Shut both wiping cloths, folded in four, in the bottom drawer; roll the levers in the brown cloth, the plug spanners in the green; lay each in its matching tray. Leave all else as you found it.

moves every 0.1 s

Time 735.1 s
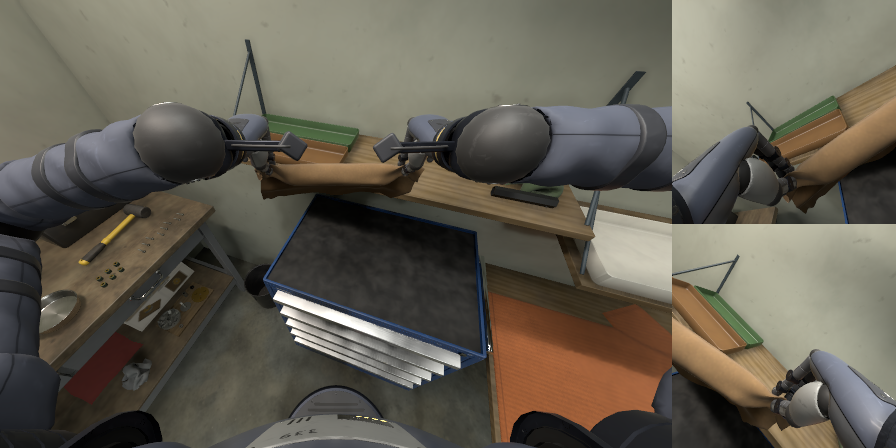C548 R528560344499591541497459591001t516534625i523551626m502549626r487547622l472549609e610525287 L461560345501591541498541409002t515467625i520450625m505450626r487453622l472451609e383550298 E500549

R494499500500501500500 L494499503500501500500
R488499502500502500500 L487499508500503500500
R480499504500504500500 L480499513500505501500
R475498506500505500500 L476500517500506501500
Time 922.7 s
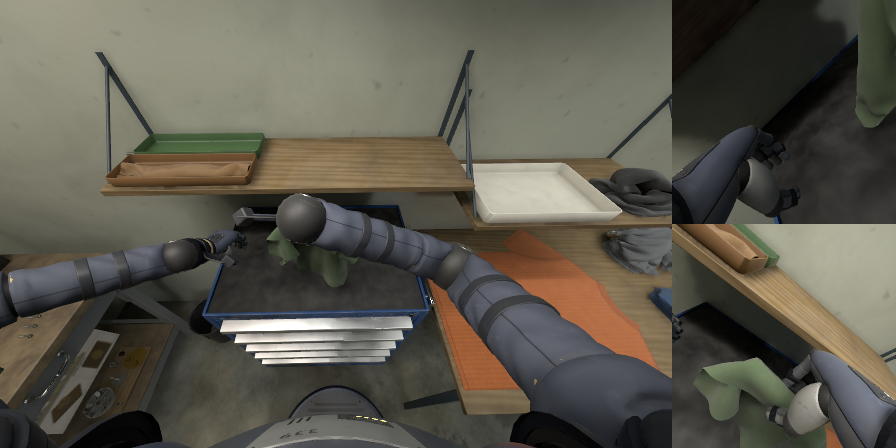C548 R479604337500600510505490599014t520523625i522554627m501550627r488548622l472550610e551593306 L417646350503599514481514403037t515479624i521427625m504427625r487427621l472425609e362564267 E500549

hold
hold
hold
hold
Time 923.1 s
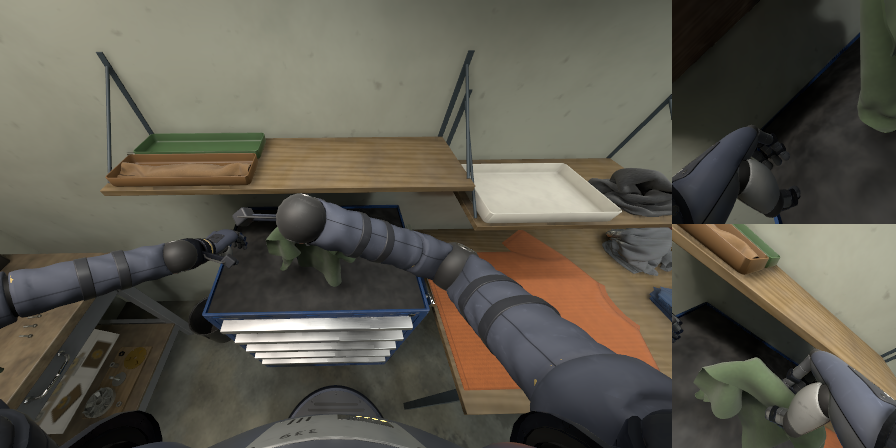C548 R479604337500600509505491599014t520523625i522554627m501550627r488548622l472550610e551593306 L417646350503599514481514403037t515479624i521427625m504427625r487427621l472425609e362565267 E500549

hold
hold
hold
hold
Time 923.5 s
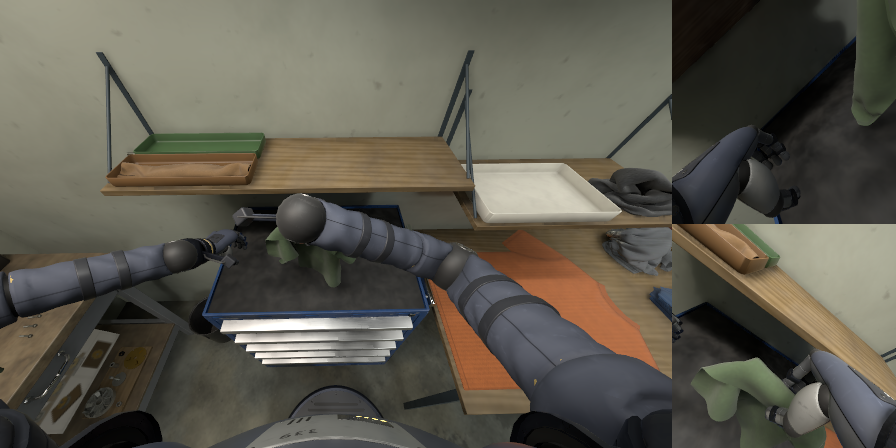C548 R479604337500600509505491599014t520523625i522554627m501550627r488548622l472550610e551593306 L417646350503599514481514403037t515479624i521427625m504427625r487427621l472425609e362565267 E500549

hold
hold
hold
hold
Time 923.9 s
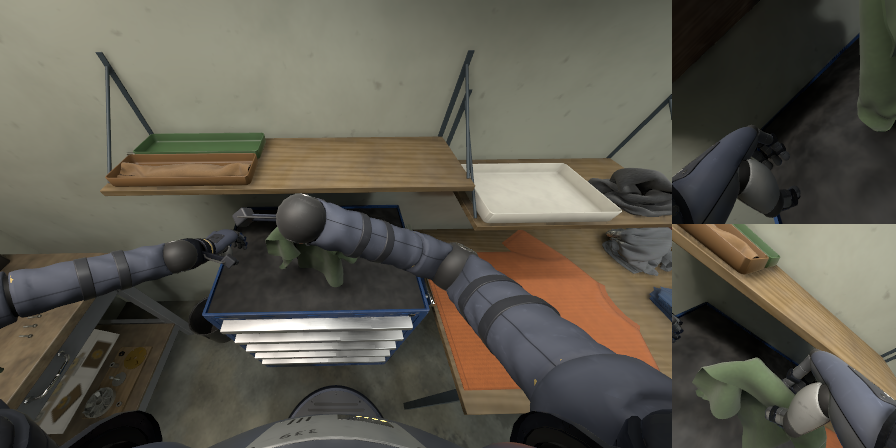C548 R479604337500600509505491599014t520523625i522554627m501550627r488548622l472550610e551593306 L417646350503599514481514403037t515479624i521427625m504427625r487427621l472425609e362565267 E500549

hold
hold
hold
hold
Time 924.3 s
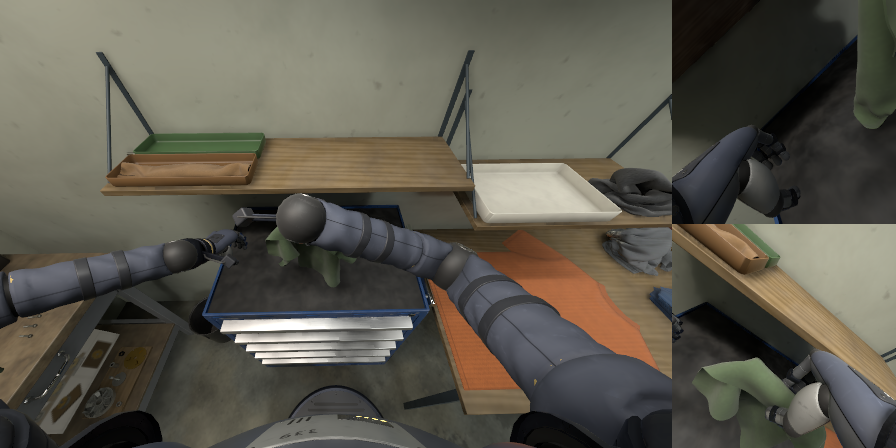C548 R479604337500600509505491599014t520523625i522554627m501550627r488548622l472550610e551593306 L417646350503599514481514403037t515479624i521427625m504427625r487427621l472425609e362565267 E500549

hold
hold
hold
hold
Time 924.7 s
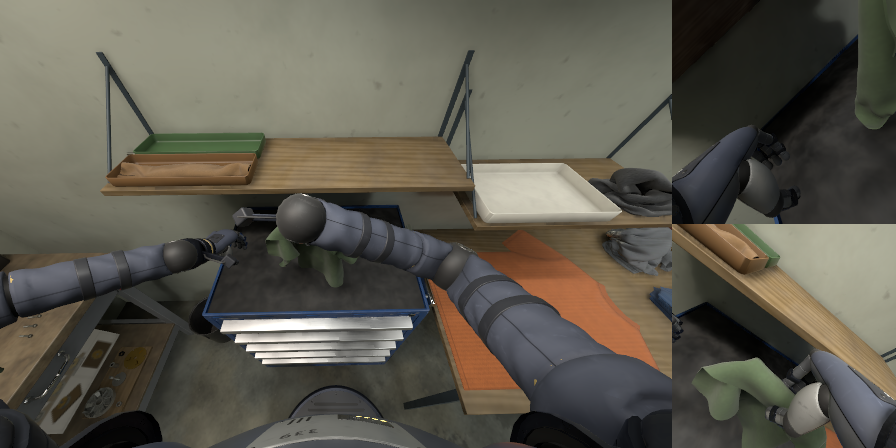C548 R479604337500600509505491599014t520523625i522554627m501550627r488548622l472550610e551593306 L417646350503599514481514403037t515479624i521427625m504427625r487427621l472425609e362565267 E500549

hold
hold
hold
hold
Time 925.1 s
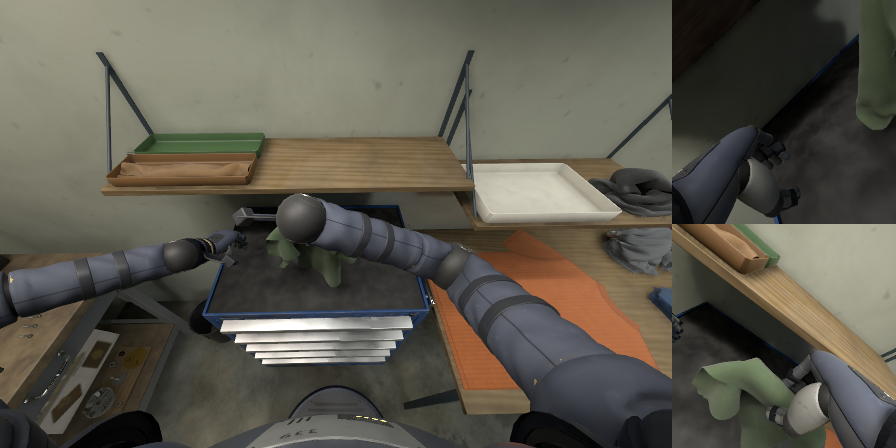C548 R479604337500600509505491599014t520523625i522554627m501550627r488548622l472550610e551593306 L417646350503599514481514403037t515479624i521427625m504427625r487427621l472425609e362565267 E500549

hold
hold
hold
hold
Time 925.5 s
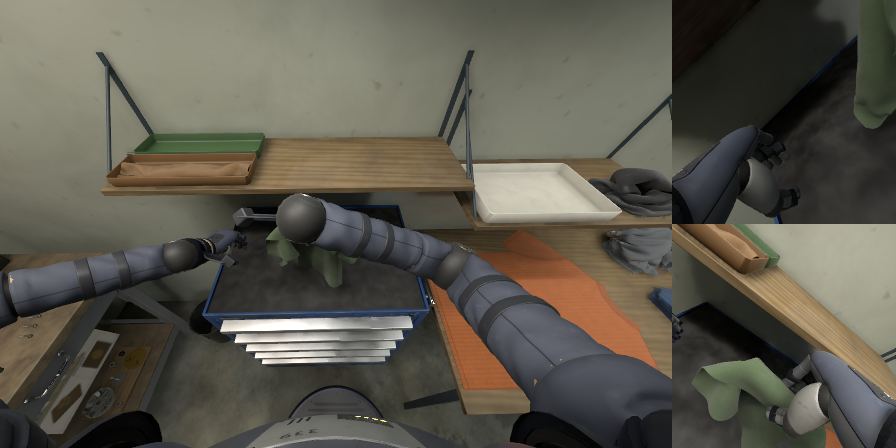C548 R479604337500600509505491599014t520523625i522554627m501550627r488548622l472550610e551593306 L417646350503599514481514403037t515479624i521427625m504427625r487427621l472425609e362565267 E500549

hold
hold
hold
hold
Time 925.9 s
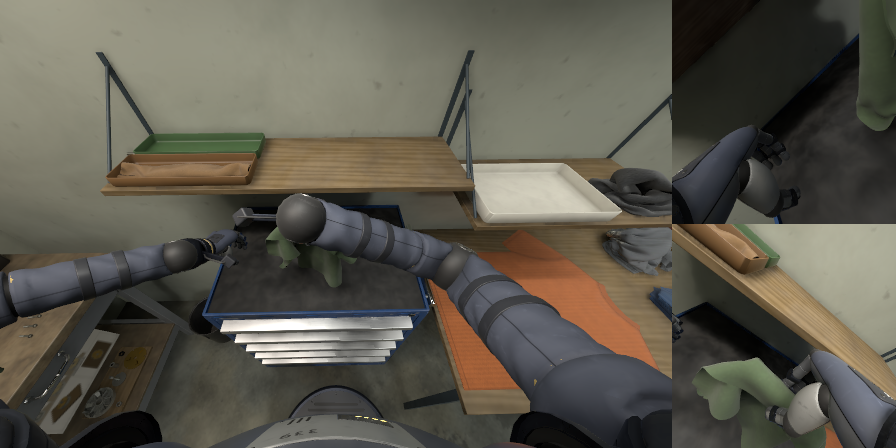C548 R479604337500600509505491599014t520523625i522554627m501550627r488548622l472550610e551593306 L417646350503599514481514403037t515479624i521427625m504427625r487427621l472425609e362565267 E500549

hold
hold
hold
hold
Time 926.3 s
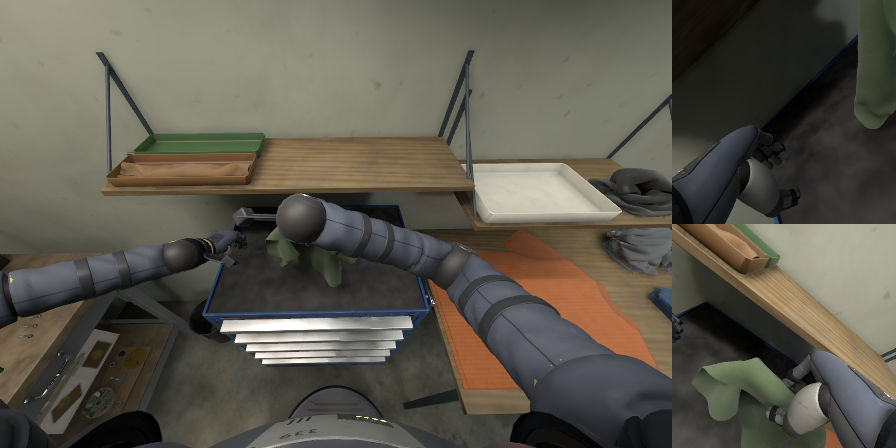C548 R479604337500600509505491599014t520523625i522554627m501550627r488548622l472550610e551593306 L417646350503599514481514403037t515479624i521427625m504427625r487427621l472425609e362565267 E500549

hold
hold
hold
hold
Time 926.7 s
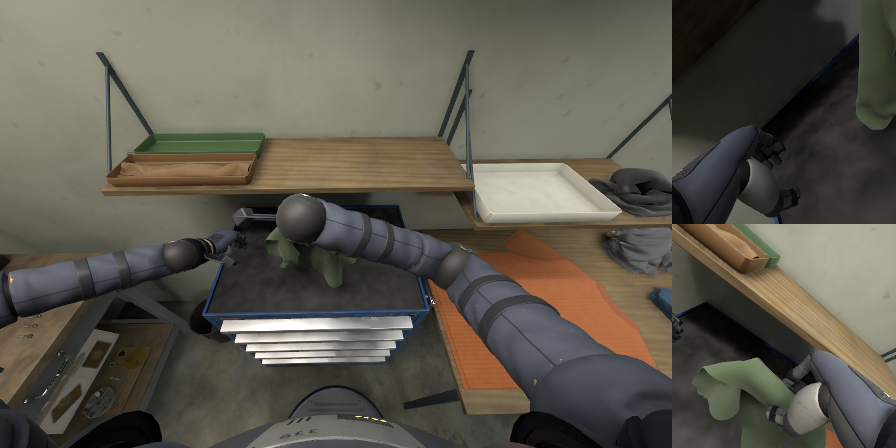C548 R479604337500600509505491599014t520523625i522554627m501550627r488548622l472550610e551593306 L417646350503599514481514403037t515479624i521427625m504427625r487427621l472425609e362565267 E500549

hold
hold
hold
hold
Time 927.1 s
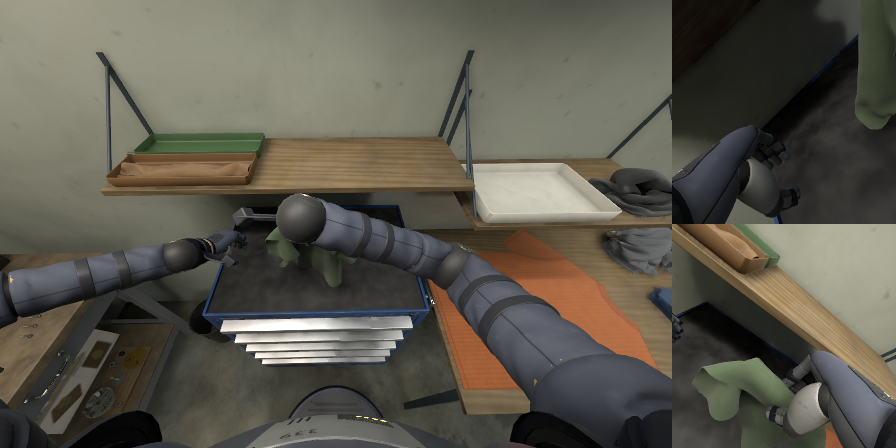C548 R479604337500600509505491599013t520523625i522554627m501550627r488548622l472550610e551593306 L417646350503599514481514403037t515479624i521427625m504427625r487427621l472425609e362565267 E500549

hold
R500502495502499500500
R500505489503498500500e507498501
R501508485504497500500e511496502
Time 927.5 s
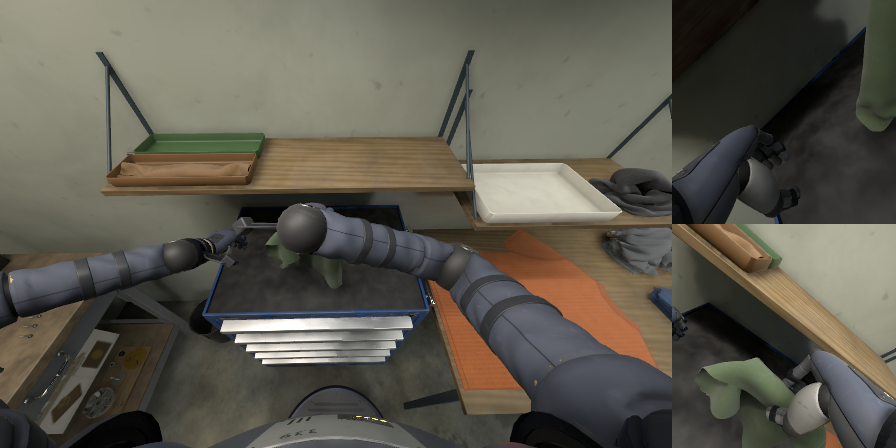C548 R479606334500599513503487599013t520523625i522554627m501550627r488548622l472550610e552593306 L417646350503599514481514403037t515479624i521427625m504427625r487427621l472425609e362565267 E500549

R503511483505496500500e512500500
R502518483506495500500e512508495
R502522485505495500500e512511492
R501525489503495500500e513511491
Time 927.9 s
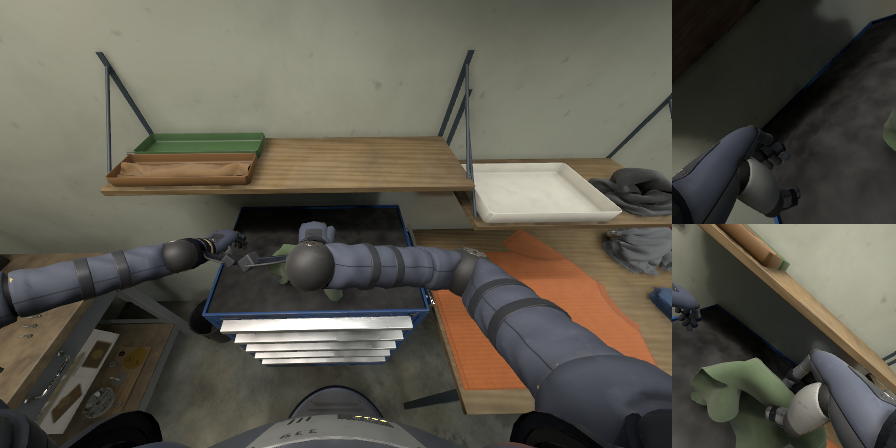C548 R479614328499598520496480598013t520523625i522554627m501550627r488548622l472550610e557595304 L417646350503599514481514403037t515479624i521427625m504427625r487427621l472425609e362565267 E500549

R501527493502495500500e513510492
R502525503501496500500e513507494
R502522513499498500500e511504495
R502518520e508501497
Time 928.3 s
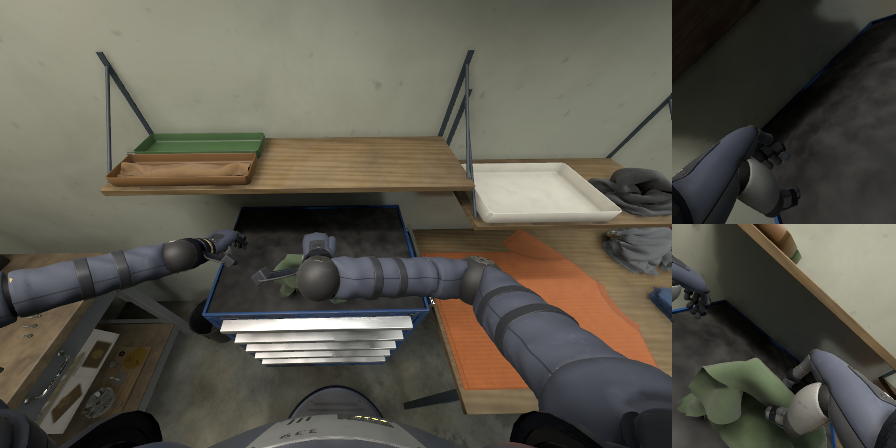C548 R480625331498598521491479597013t520523625i522554627m501550627r488548622l472550610e562598302 L417646350503599514481515403037t515479624i521427625m504427625r487427621l472425609e362565267 E500549

R501516523499499500500e507499499
R500516523499499500500e505499500
R499516523499499500500e502500500
R500517522499500500500e501500500
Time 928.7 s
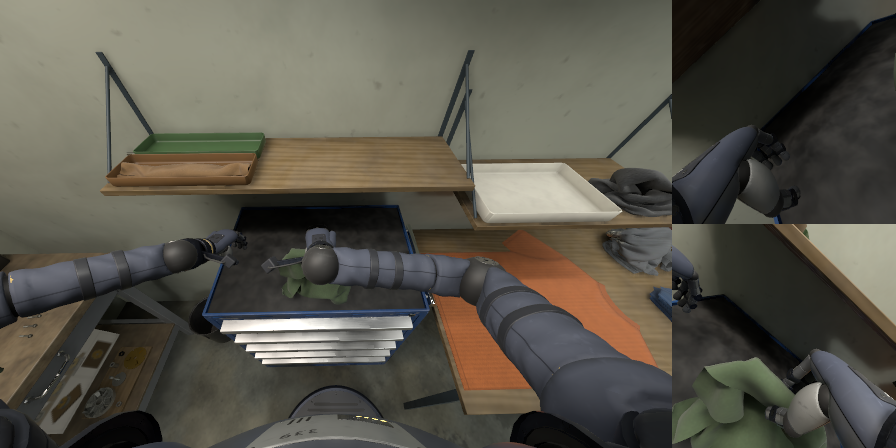C548 R480632341499598519490481598013t520523625i522554627m501550627r488548622l472550610e564598301 L417646350503599514481514403037t515479624i521427625m504427625r487427621l472425609e362564267 E500549

R501518521498500500500
R501517521
R500517521499500501500
R500517521499500500500
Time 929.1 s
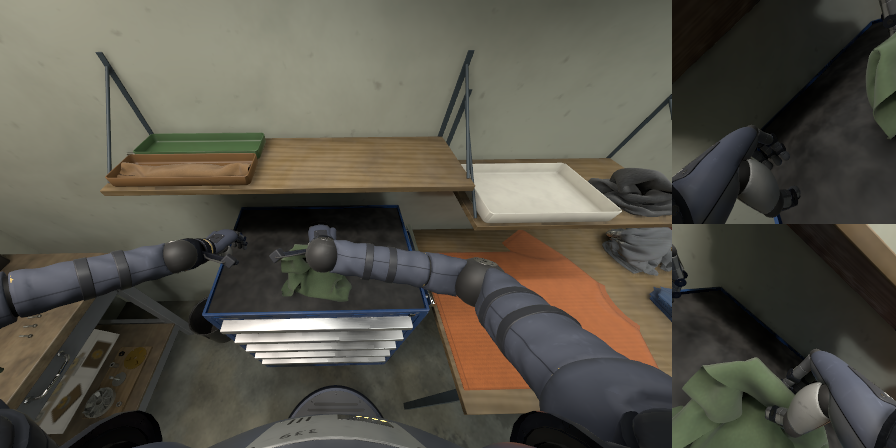C548 R480640350498599517490483598013t520523625i522554627m501550627r488548622l472550610e563598301 L417646350503599514481515403037t515479624i521427625m504427625r487427621l472425609e362565267 E500549

R500518522498500500500
R499518522498500500500
R500518522498500500500e492498503
R500517522498500500500e491497504
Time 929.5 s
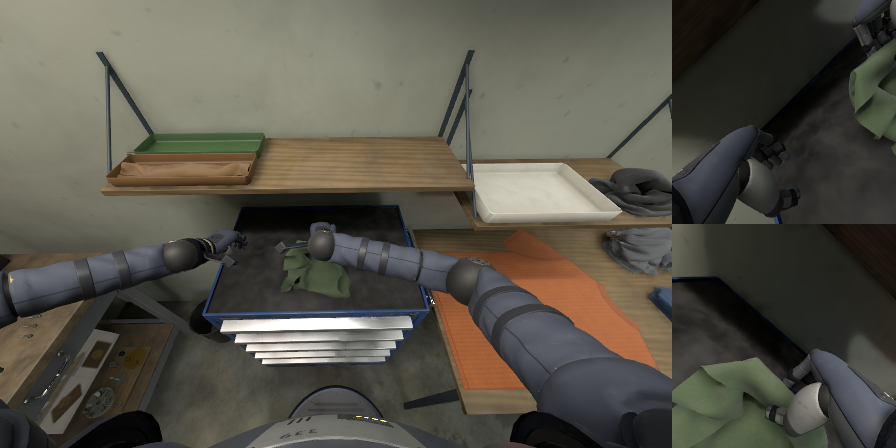C548 R480649360499599513490487599013t520523625i522554627m501550627r488548622l472550610e560598302 L417646350503599514481514403037t515479624i521427625m504427625r487427621l472425609e362564267 E500549

R500517522497500500500e490498503
R500517521497500500500e488498502
R500517521497500500500e487498502
R501517519497500500500e486499502
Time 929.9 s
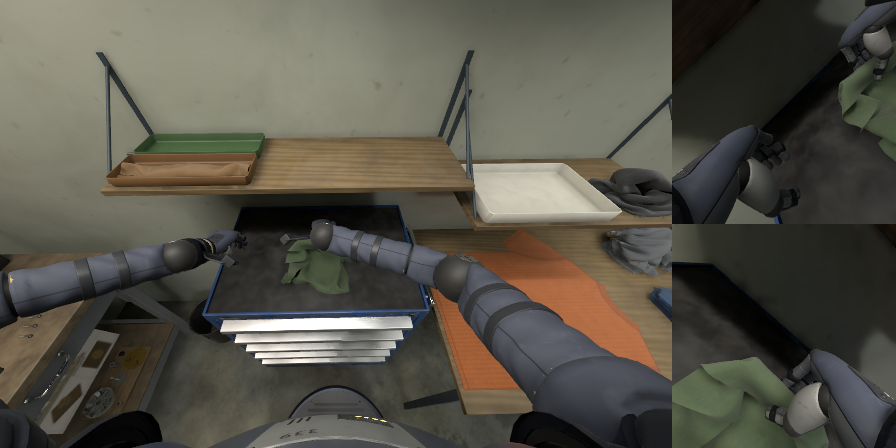C548 R480657369499600508490492599013t520523625i522554627m501550627r488548622l472550610e555597303 L417646350503599514481514403037t515479624i521427625m504427625r487427621l472425609e362564267 E500549

R500516515497500500500e486499502
R500513512497500500500
R501509509498500500500
R501504504499500500500
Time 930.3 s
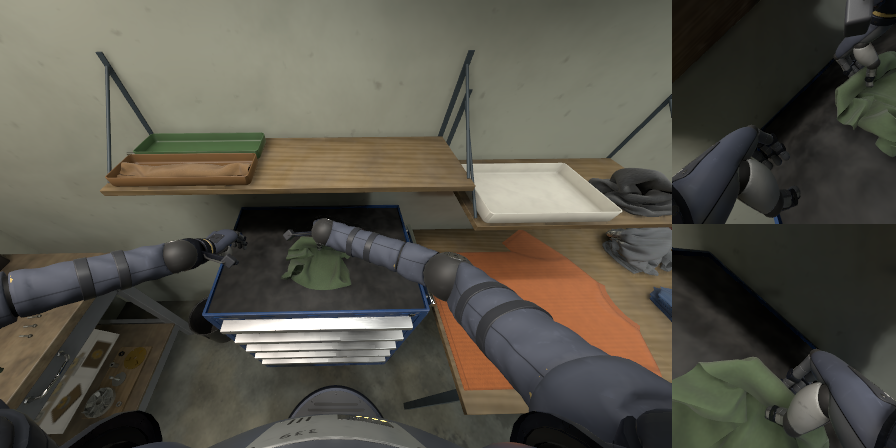C548 R480662374500600504490496599013t521523625i522554627m501549627r488548622l472550610e550597303 L417646350503599514481514403037t515479624i521427625m504427625r487427621l472425609e362564267 E500549

hold
hold
hold
hold
R500501500
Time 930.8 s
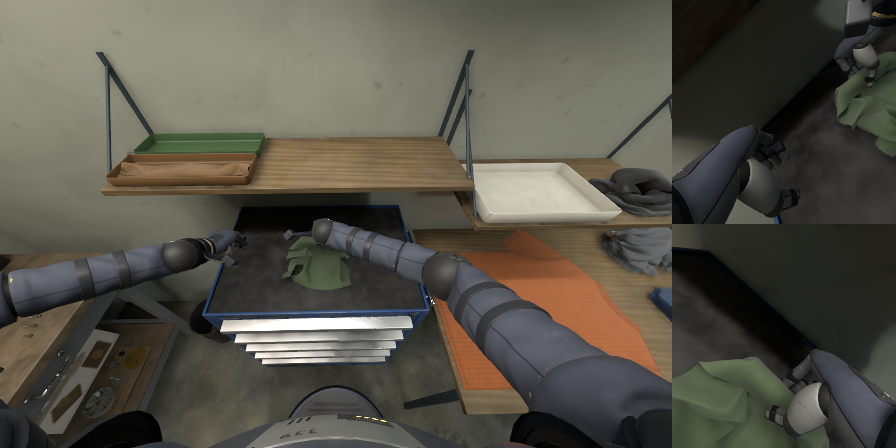C548 R480662374500600504490496599013t521523625i522554627m501549627r488548622l472550610e549597303 L417646350503599514481515403037t515479624i521427625m504427625r487427621l472425609e362564267 E500549

R500503499
R500504498
R500503498
R500502499
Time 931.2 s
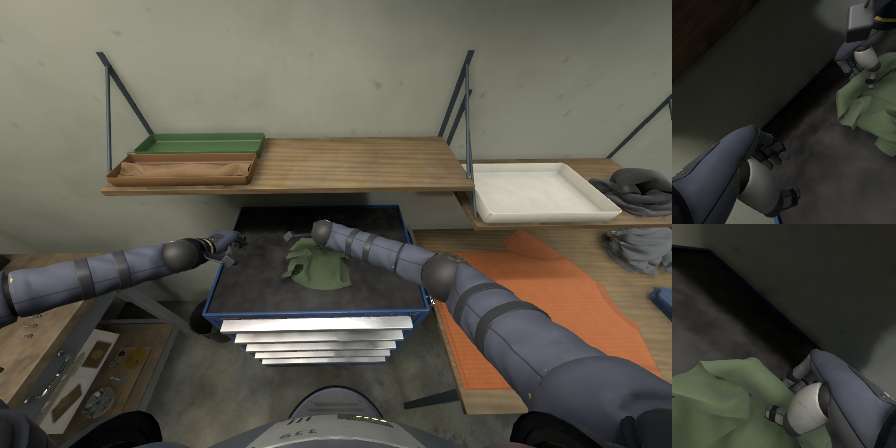C548 R480663374500600504490496599013t521523625i522554627m502549627r488548622l472550610e549597303 L417646350503599514481515403037t515479624i521427625m504427625r487427621l472425609e362565267 E500549

hold
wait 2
R501502500
hold
hold
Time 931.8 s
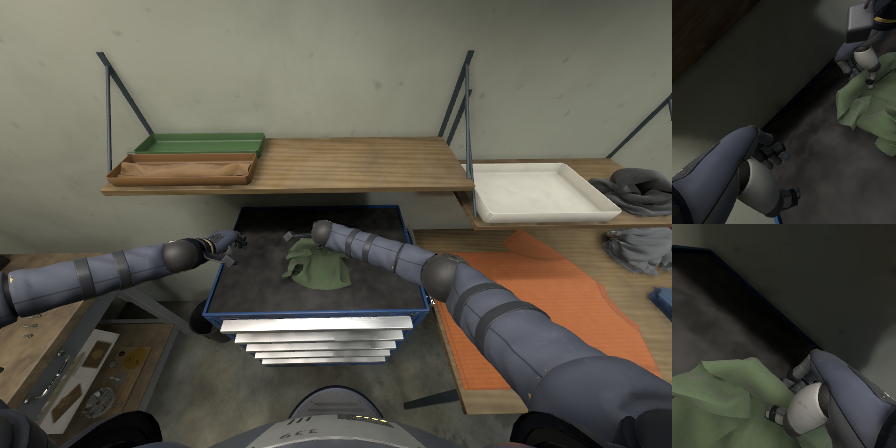C548 R480663374500600504490496599013t521523625i522554627m502549627r488548622l472550610e549598303 L417646350503599514481515403037t515479624i521427625m504427625r487427621l472425609e362565267 E500549

R500500500
hold
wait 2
R500499500
hold
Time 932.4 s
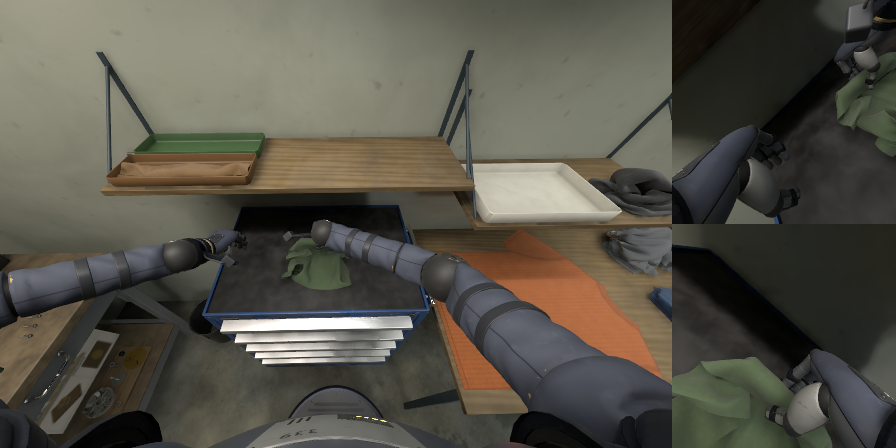C548 R480663374500600504490496599013t521523625i522554627m502549627r488548622l472550610e549597303 L417646350503599514481514403037t515479624i521427625m504427625r487427621l472425609e362564267 E500549

hold
hold
R500500500t499538486i497478490m503489494
Rt497526492i499491496m502500497r499508501l498507501
Rt495504498i500514501m502519500r498525502l497521502
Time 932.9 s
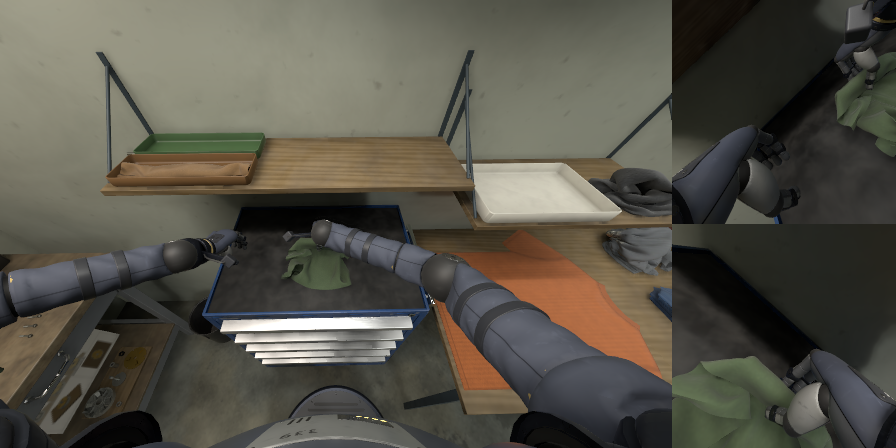C548 R480663374500600504490496599014t520525625i522556627m502552626r487552623l471554611e548597303 L417646350503599514481515403037t515479624i521427625m504427625r487427621l472425609e362564267 E500549

Rt494489499i499522499m501529499r499533500l499528500
Rt496483500i500522499m502527499r501525498l503527498
Ri499518498r502511498l503516498
Rt500494500i499512498r501504499
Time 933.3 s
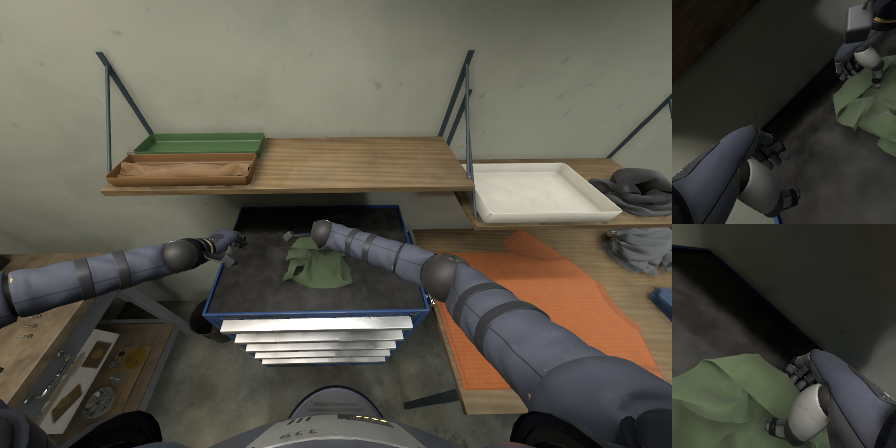C548 R480663374500600504490496599056t515511624i521581626m504582625r488581622l472584610e548597303 L417646350503599514481514403037t515479624i521427625m504427625r487427621l472425609e362564267 E500549

Ri499507498
Rt500501500i500501500
Ri500497501
hold
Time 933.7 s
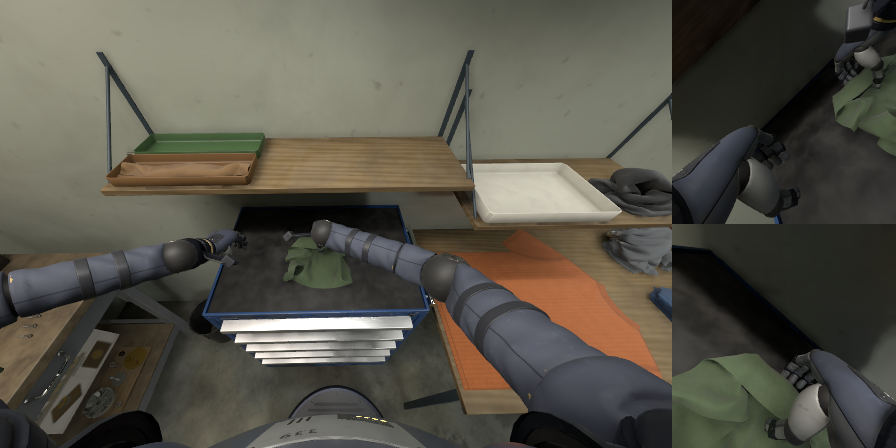C548 R480663374500600504490496599057t515511624i521584625m504583625r488583622l472585610e548597303 L417646350503599514481515403037t515479624i521427625m504427625r487427621l472425609e362565267 E500549

hold
hold
R501501500
R501502501
R501501502
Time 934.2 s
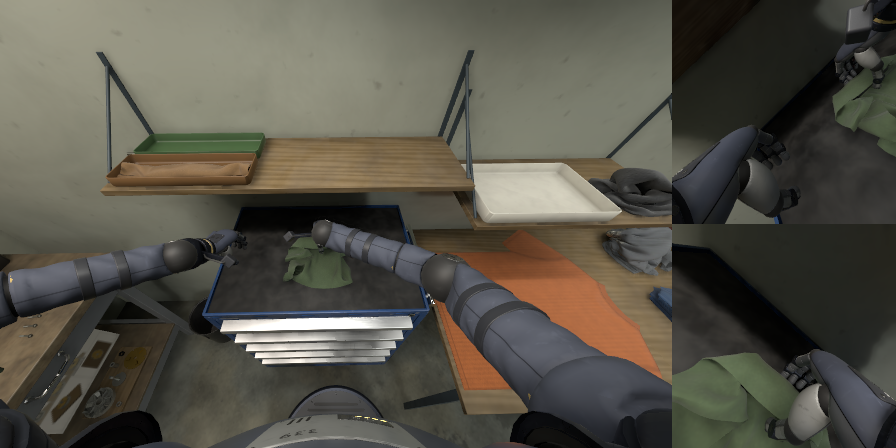C548 R480664374500600504490496599056t515511624i521582626m504583625r488583622l472585610e548598303 L417646350503599514481515403037t515479624i521427625m504427625r487427621l472425609e362565267 E500549

R500499502
hold
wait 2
R500499500
R501493499501500500500
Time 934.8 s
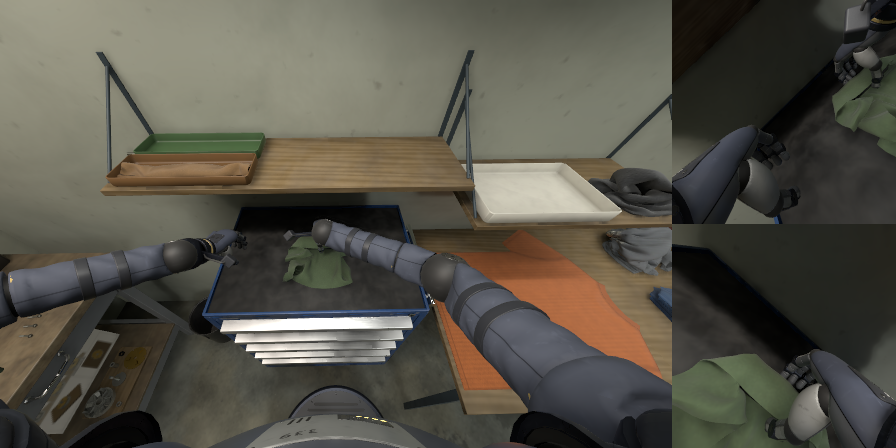C548 R480663375500600504490496599056t515511624i521582626m504583625r488583622l472585610e548597303 L417646350503599514481515403037t515479624i521427625m504427625r487427621l472425609e362565267 E500549

R502486499502500500500
R504479498504500500500
R507476495504500500500
R514476490503498501500
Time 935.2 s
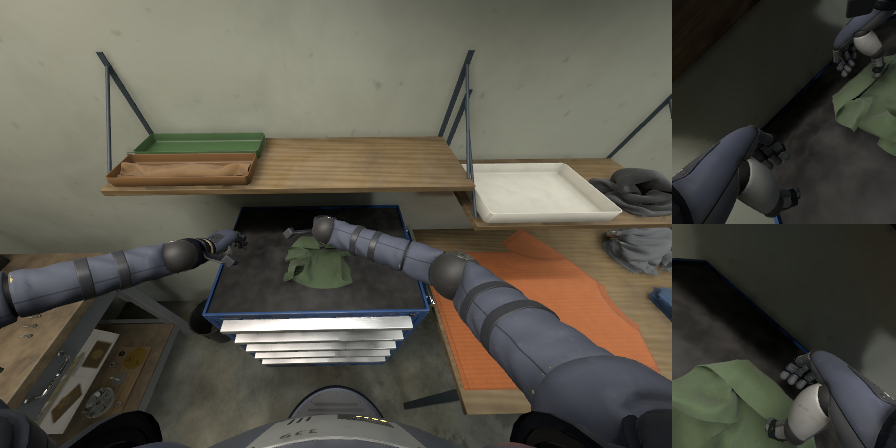C548 R482655373500600509490491599056t515511624i521582626m504583625r488583622l472585610e554596304 L417646350503599514481514403037t515479624i521427625m504427625r487427621l472425609e362565267 E500549

R520480485501496501500
R524485480500496500500e537495497 L505499499
R524489476500496500500 L509500497499501501500
R524493475499496500500 L514500495498502501500
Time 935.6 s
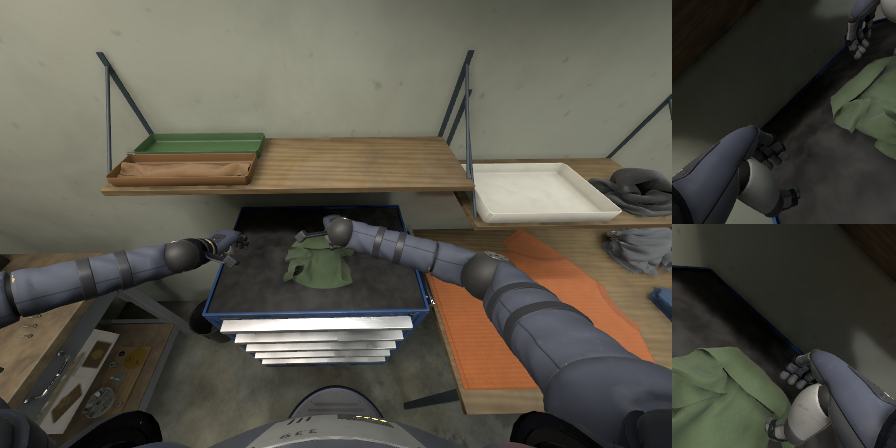C548 R491648365498599511484489598056t515511624i521582626m504583625r488583622l472585610e569595302 L419646350503599514480514403037t515479624i521427625m504427625r487427621l472425609e363565268 E500549

R523496475499496499500 L517501494497502501500
R521498474498495499500 L519501494497502501500
R521500473496495499500 L520501493497502501500
R521500472495496499500 L521500493496502500500
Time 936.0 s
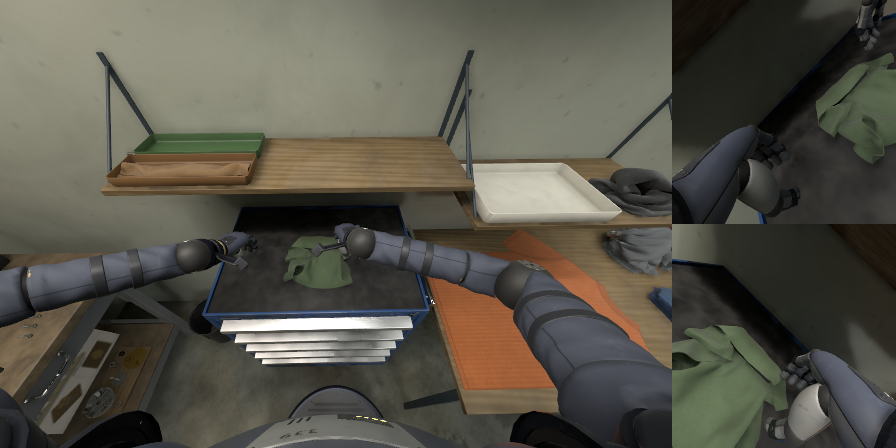C548 R500647354499600508477492597056t515511624i521582626m504583625r488583622l472585610e582595297 L427646347502600509477509403037t515479624i521427625m504427625r487427621l472425609e365566271 E500549

R520499472495496499500e525494490 L522500493496503501500
R517500473496496499500e522493491 L523501492497503501500
R515500476497497499500 L521501492497502501500
R511501480497498499500 L519501493497502501500
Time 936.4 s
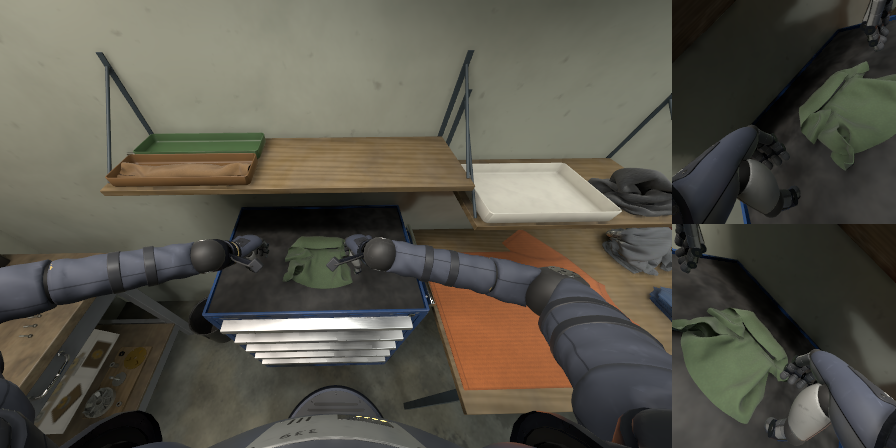C548 R508647342500600503472497596056t515511624i521582626m504583625r488583622l472585610e592593292 L436647343501600504474504404037t515479624i521427625m504427625r487427621l472425609e367568276 E500549

R508500485497498500500 L517501494497502501500
R504500492 L514501495497502500500
L510500496
L505500498
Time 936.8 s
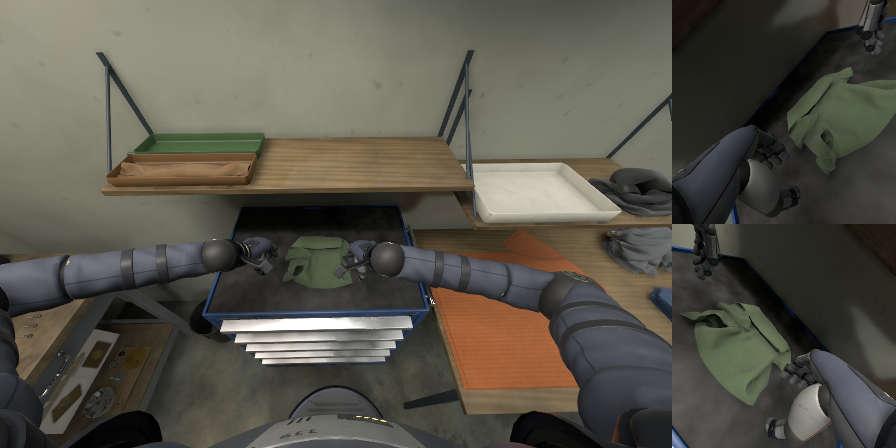C548 R510647338500600500471500596056t515511624i521582626m504583625r488583622l472585610e595592290 L442647341500600500471500404037t515479624i521427625m504427625r487427621l472425609e370569280 E500549

hold
L500500500
hold
hold
R497503499500499499500t500505500i500495500m500495500r500495500l500493499 L504500498500499500500t500496500i500505500m500505500r500504500l500505500e502498504
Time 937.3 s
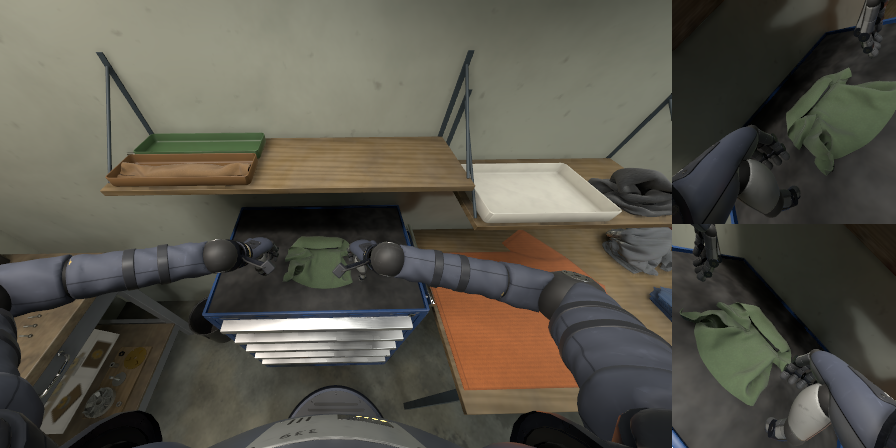C548 R510647338500600500471500596056t515511624i521582626m504583625r488583622l472585610e595592290 L443647341500600500471500404037t515479624i521427625m504427625r487427621l472425609e370569280 E500549

R493506499500498499500l500491499 L507501497500497500500
R489510499500497500500t500505500i500495500m500495500r500495500l500497499 L510503496500496500500t500496500i500505500m500505500r500504500l500505500
R487514498500496500500t500504500i500495500m500495500r500496500l500498500 L513505495500495500500t499497500m500503500r500503500
R489518498500495500500t500501500i500499500m500499500 L513507494499494500500t500496499i500503499
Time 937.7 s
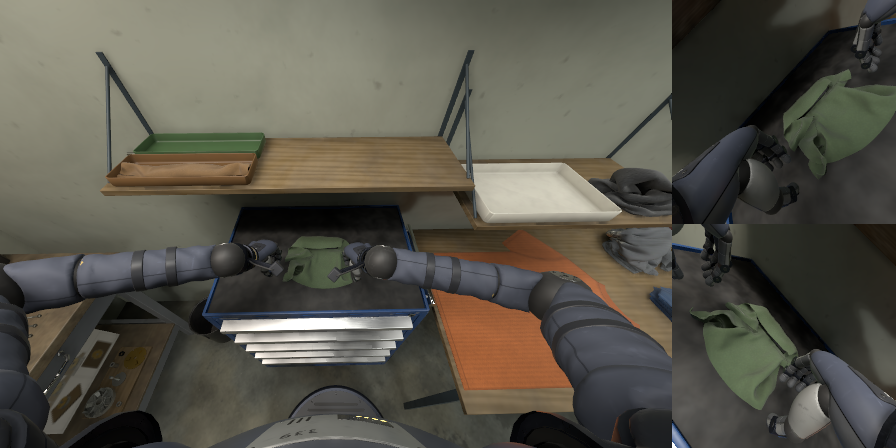C548 R506651338500600500466500594044t515517624i521576626m504576625r488577622l473578609e592595291 L447648339500600500477500403027t515475624i521433626m504432625r487432621l472430609e372571282 E500549

R492520499500495500500t500508499i500495499m500498500r500498500 L513509494499493500500t500499500i500501500
R495521499t500502500i500499500 L512510495500493501500t500496499i500503499m500501499
R496520499500498501500t500507499i500495499m500497499e495506498 L511511496500493500500t501489498i500506499m500503499
R498517499t500498500i500501500m500499500e497504499 L509514496500495500500t500499500i500501500m500501500
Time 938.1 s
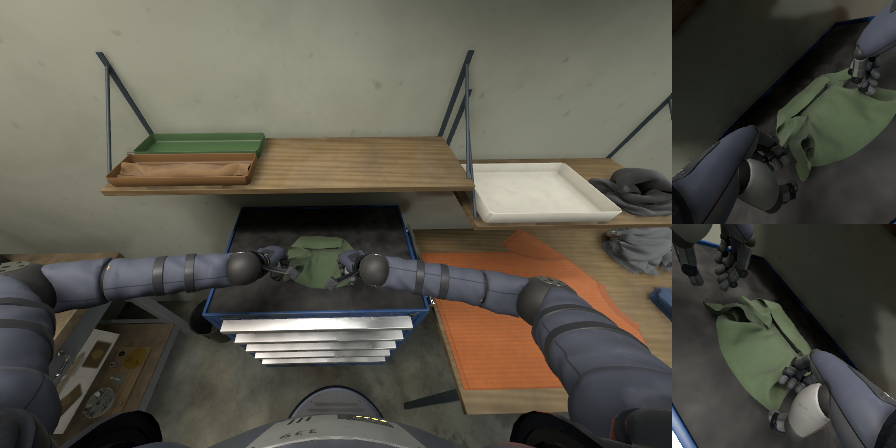C548 R503660337500600499462501592037t515522624i521573625m504574625r488575622l473577609e589598290 L452653337500600499487499401019t515469623i521437624m504434624r487433621l472431609e377577286 E500549

R499511500 L506517496500497500500t500504501i500497501m500499501
R499506499 L504518497
L503516498500499500500
L503513498
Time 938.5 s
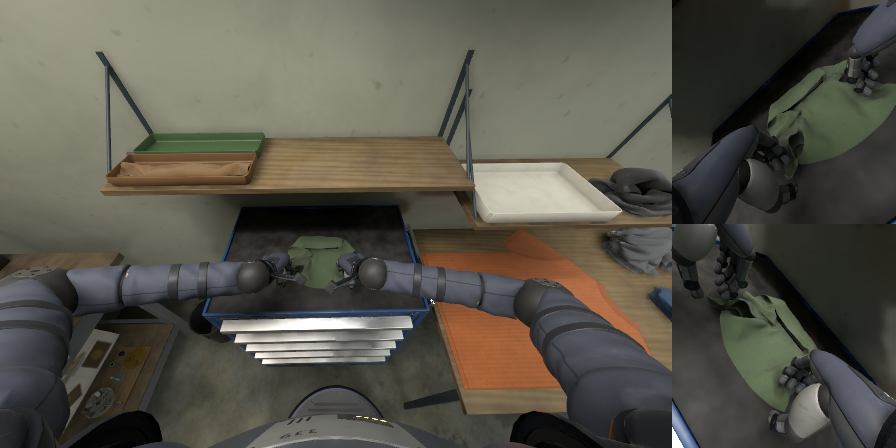C548 R503663337500600500461500592039t515520624i521574625m504574625r488575622l473577609e588599290 L454660336500600499490499401024t515473624i521434625m504434625r487433621l472431609e380581286 E500549

L501510499
hold
hold
L500500500
hold
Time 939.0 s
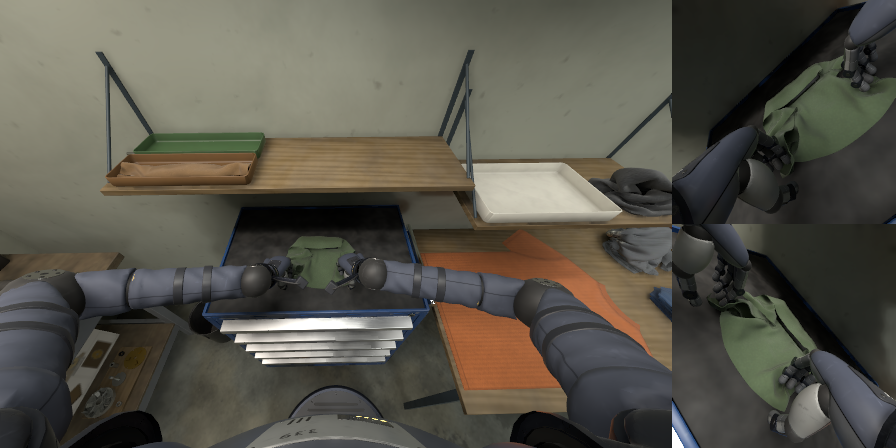C548 R502663337500600500461500592039t515520624i521574625m504574625r488575622l473577609e588599290 L454662335500600499490499400024t515473624i521434625m504433625r487433621l472431609e381583286 E500549

hold
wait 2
R500502501 L501500500t500496500i500505500m500505500r500504500l500505500
R499504502 L501501500
R498504503 L500502501i500506500m500505500r500504500l500505500
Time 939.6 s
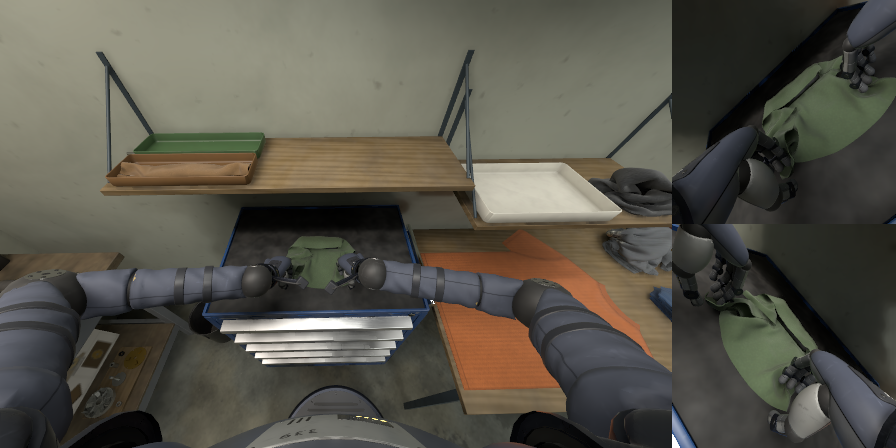C548 R502664338500600500461500592039t515520624i521574625m504574625r488575622l473577609e588599290 L455663336500600499490499400017t515470624i521438626m504438625r487436621l472435609e381583286 E500549

R499503502 L500502501t500497500i500506500m500505500r500504500l500506500
R500503501 Lt500497501i500506500m500505500r500504500l500506500
L500501500i500506500m500505500r500504500l501506500
R500501500 Lt499496500i500506500m500506500r500504500l501506500
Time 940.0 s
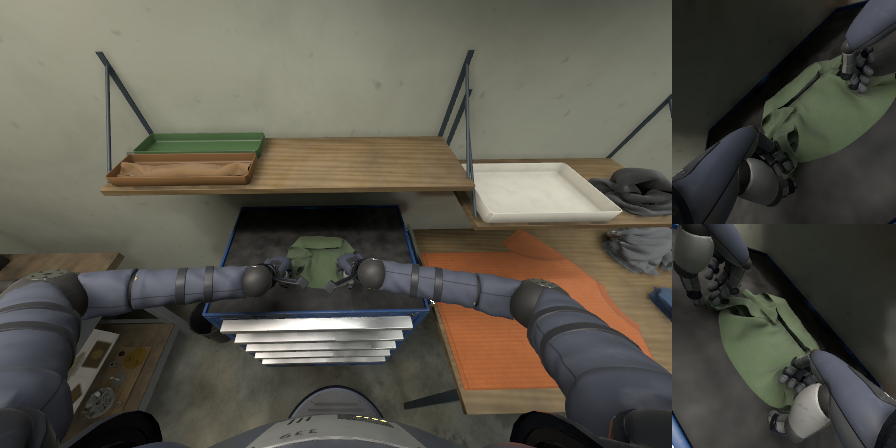C548 R502665338500600500461500592039t515520624i521574625m504574625r488575622l473577609e587600290 L455663336500600499490499400008t516467625i521445626m504444626r487441621l472442609e381584286 E500549

Lt499494500i500506500m500506500r500504500l500506500
Lt500494500i500507499m500506500r500504500l500505500
Lt500494500m500506500r500504500l500506500
Lt500493499i500505498m500505499r500504500
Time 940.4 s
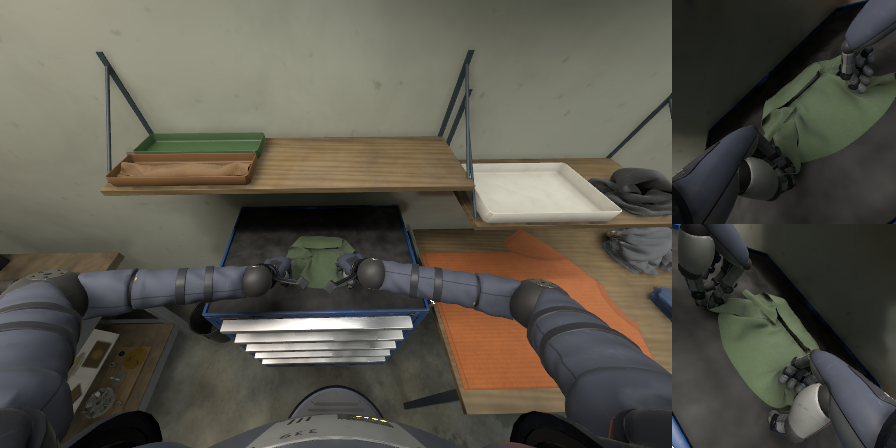C548 R502665338500600500461500592039t515520624i521574625m504574625r488575622l473577609e587600290 L455663336500600499490499400000t514464626i521450626m504450626r487446621l472449610e381584286 E500549

Li500503499m500502499r500507500
Rm500501501 Lt502485495i499507497m501503497r500507500
Ri501500501 Lt503476491i499511495m501506496
Rt500503500i500497500m500497500r500495500l500496500 Lt504471488i498514494m501508496
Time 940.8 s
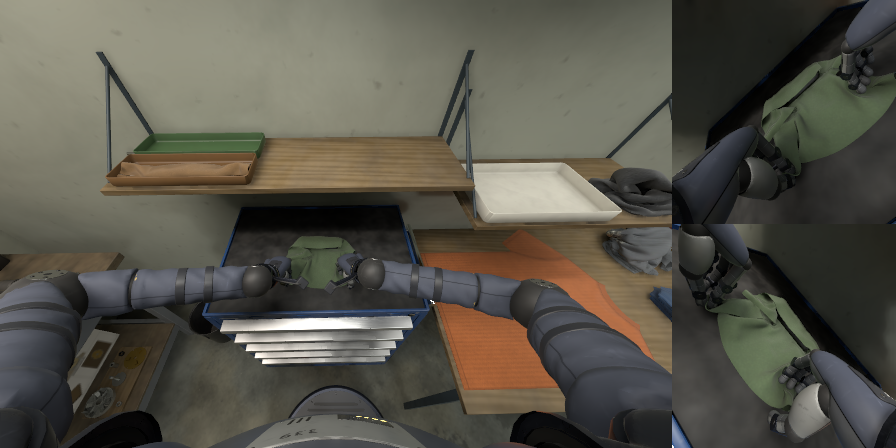C548 R502665338500600500461500592039t515520624i521574626m504574625r488575622l473577609e587600290 L455663336500600499490499400000t514463625i522452625m504451625r487453621l472451609e381584286 E500549

Rt500504500i500495500m500495500l500495500
Ri500494500m500495500r500495500l500495500
Rt500503500i500495500m500495500r500495500l500495500 Lt504474489i495508496
Rt500503500i500495500m500495500r500495500l500495500
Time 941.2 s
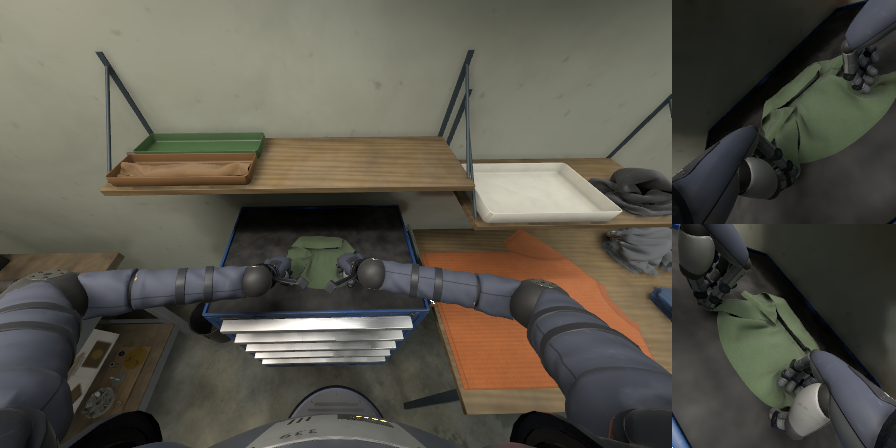C548 R502665338500600500461500592028t515524624i521567625m504568625r488568622l473570609e587600290 L455663336500600499490499400000t513460625i524455624m504451625r487453621l472451609e381584286 E500549

R500502499i500494500m500495500r500495500l500495500
Rt500503500i500495500m500495500r500494500l500495500
Rt500503500i500494500m500495500r500494500l500495500 Li495510495
R500503500t500503500i500494500m500495500r500494500l500495500
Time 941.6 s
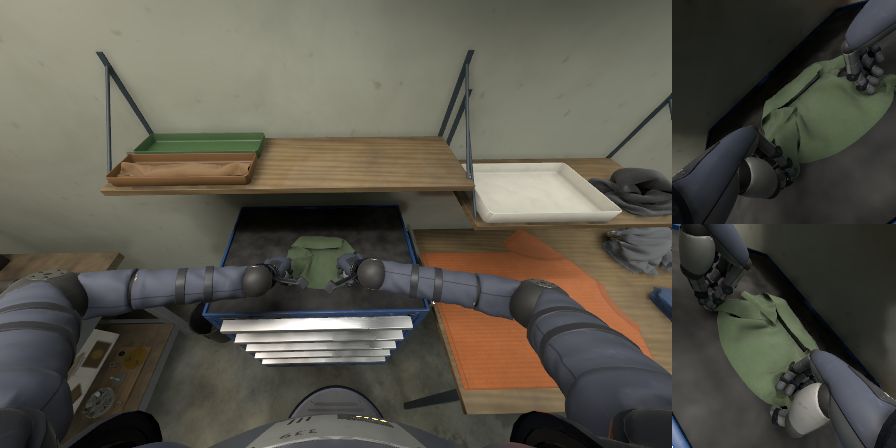C548 R502665338500600500461500592019t515527624i521561626m504561625r488560622l473563609e587600290 L455663336500600499490499400000t512459624i522453625m504451626r487453621l472451609e381584286 E500549

Rt500504500i500494500m500495500r500494500l500495500
R501503499500500499500t500504500i500494499m500495500r500494500l500495500 Li498512495
Rt500504500i500494499m500495500r500494500l500495500
Rt499504500i500494500m500495500r500494500l500495500 Li499513494
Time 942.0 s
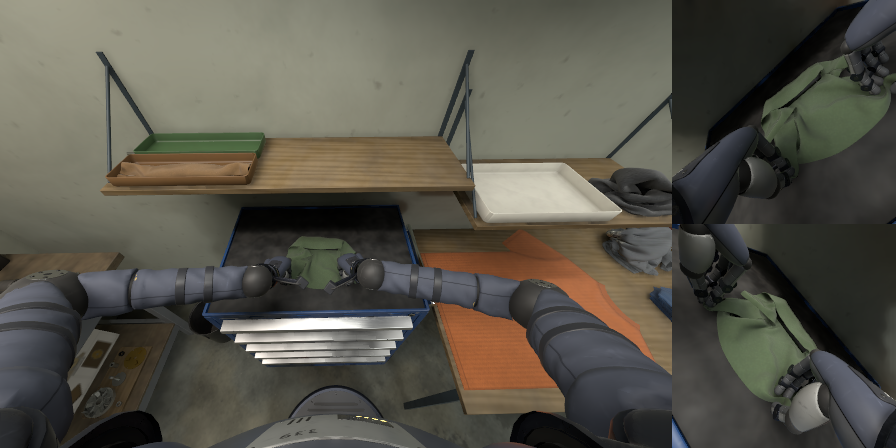C548 R502665339500600501461500592008t516532624i521554625m504555625r488553622l473557609e587600290 L455663336500600499490499400000t511459624i520452625m504450626r487453621l472451609e381584286 E500549

Rt499504500m500496500r500494500l500495500
R501503499t500504500i500495499m500496500r500495499l500495500
Rt500505500i500495498m500495500l500495500
Rt500506500i500496499m500495500l500496500
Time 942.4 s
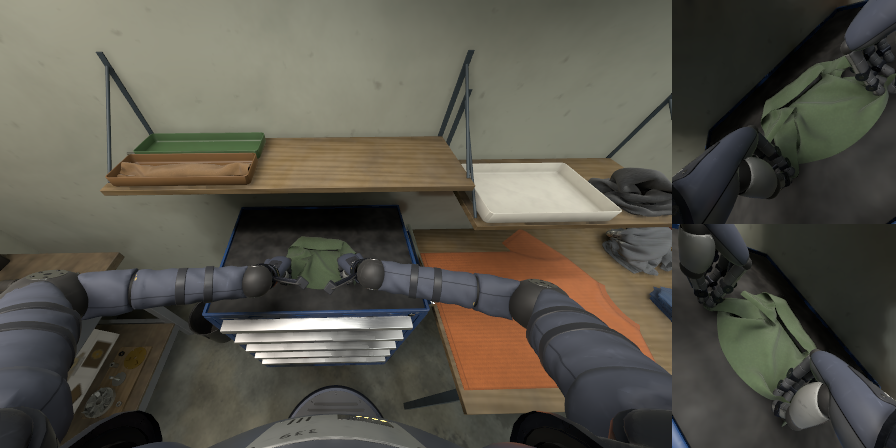C548 R502665339500600500461500592001t515534625i521550625m504551625r488548621l473552609e587600290 L455663336500600499490499400000t511459624i520452625m504450626r487453621l472451609e381584286 E500549

Rt500506500m500496500
Rt500508499
Rt500506498
Rt501511497i499494498m500497499
Rt501515495i499492497m500496498
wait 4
